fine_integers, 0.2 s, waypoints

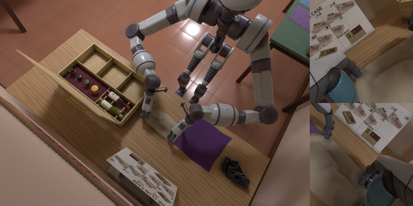R 701 -101 841, 0 1 -100, 96 29 0, 51, tips 22 22 153, 30 92 154, 6 93 154. L 711 147 841, 2 0 -100, -100 9 -2, 93, tips 22 -3 153, 30 -115 155, 6 -116 154. Base. Camera 1156 166 2197, -36 -18 -91, -59 80 8
70119,-10054,84078,-18677,-25231,-72,5105,2186,2150,15304,2980,9245,15399,586,9345,15410,71061,14675,84071,-21116,23074,-229,9251,2179,-257,15292,2968,-11543,15522,557,-11555,15435,0,0,0

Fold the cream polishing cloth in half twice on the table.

70657,-10164,83779,-18900,-25172,-174,6326,2101,1426,15301,2982,10169,15401,585,10158,15409,71126,14667,83888,-21027,22989,-303,10097,2130,262,15270,2967,-12034,15324,562,-11570,15444,-2,14,-1
